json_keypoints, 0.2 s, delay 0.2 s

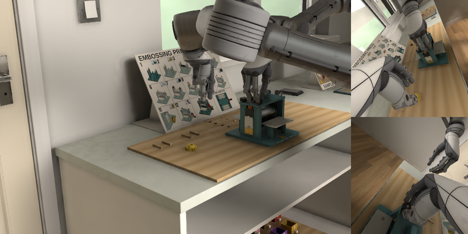R 530 79 915, 0 -1 -100, 4 100 -1, 15, tips 16 34 134, 26 65 135, 7 66 135, -11 45 62. L 568 285 958, 0 0 -100, -50 87 0, 29, tips 15 -28 134, 25 -73 136, 7 -73 135, -11 -44 72. Base. Camera -282 1229 1281, 69 -67 -29, -70 -71 -3
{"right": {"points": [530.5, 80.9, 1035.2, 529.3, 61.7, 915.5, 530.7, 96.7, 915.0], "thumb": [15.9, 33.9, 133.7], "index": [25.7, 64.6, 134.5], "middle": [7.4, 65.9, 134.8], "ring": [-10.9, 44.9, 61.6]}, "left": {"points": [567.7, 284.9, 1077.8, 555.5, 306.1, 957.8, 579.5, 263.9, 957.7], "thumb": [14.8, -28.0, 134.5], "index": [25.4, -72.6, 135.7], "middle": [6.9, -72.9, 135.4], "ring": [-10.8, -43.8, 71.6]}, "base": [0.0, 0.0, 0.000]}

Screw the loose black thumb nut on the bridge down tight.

{"right": {"points": [529.9, 79.9, 1034.6, 523.2, 70.9, 914.7, 535.1, 87.3, 914.5], "thumb": [16.3, 48.9, 129.2], "index": [24.7, 59.7, 132.5], "middle": [6.4, 57.4, 131.3], "ring": [-10.9, 47.0, 60.4]}, "left": {"points": [568.4, 285.4, 1077.2, 556.1, 306.6, 957.2, 580.2, 264.5, 957.1], "thumb": [14.6, -28.0, 134.5], "middle": [6.9, -73.0, 135.4], "ring": [-10.8, -43.8, 71.7]}, "base": [0.0, -0.1, -0.001]}
